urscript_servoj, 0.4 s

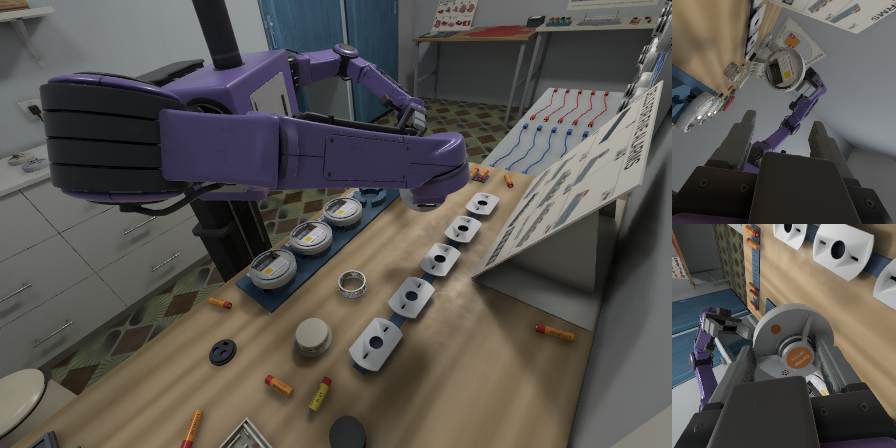R joints 136 55 33 111 1 -53 17, 469 -132 157, 0 79 -61, 1 -61 -79, 72. L joints 82 67 76 114 21 -50 16, 441 76 156, 2 -100 0, 49 1 87, 65. Torso joints 730. Base. Camera 435 -666 485, -23 75 -62, 97 19 -13
servoj([2.3744, 0.9635, 0.5783, 1.9426, 0.0244, -0.9234, 0.3010]) # right
rq_move(60) # right
servoj([1.4254, 1.1729, 1.3298, 1.9832, 0.3731, -0.8759, 0.2734]) # left
rq_move(80) # left
set_torso([0.730])
set_base([0.000, 0.000, 0.0000])

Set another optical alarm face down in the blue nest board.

servoj([2.1027, 1.0200, 0.7813, 2.0064, 0.1889, -0.7620, 0.0242]) # right
rq_move(93) # right
servoj([1.4533, 1.1282, 1.2989, 1.9633, 0.4000, -0.8607, 0.4158]) # left
set_base([0.000, 0.000, 0.0004])
